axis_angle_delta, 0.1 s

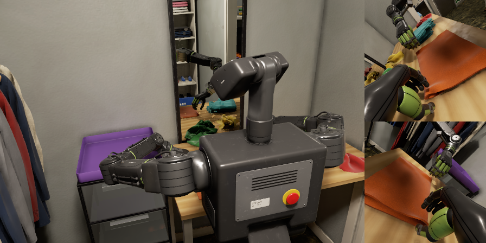R 522 -191 854, 0 23 -97, 0 97 23, 34, tips 15 22 124, 21 71 125, 4 72 125, -12 71 121, -27 73 110. L 523 92 847, 1 -16 -99, -7 98 -16, 34, tips 15 -22 125, 21 -71 126, 4 -72 125, -13 -72 122, -27 -74 110. Base. Camera -564 313 1580, 90 -18 -40, -22 -97 -6

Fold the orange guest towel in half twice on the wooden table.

right position: -0.7 -0.1 2.6; rotation: -0.43 0.09 -0.90 7.2; gripper: 3.5; thumb: 0.0 0.0 0.0; index: 0.0 0.0 0.0; middle: 0.1 0.0 0.0; ring: 0.0 0.0 0.0; little: 0.0 0.0 0.0
left position: -0.9 0.1 2.5; rotation: 0.29 0.05 0.96 6.3; thumb: 0.0 0.0 0.0; index: 0.0 0.0 0.0; middle: 0.0 0.0 0.0; ring: 0.0 0.0 0.0; little: 0.0 0.0 0.0
base: 0.0 0.0 0.0
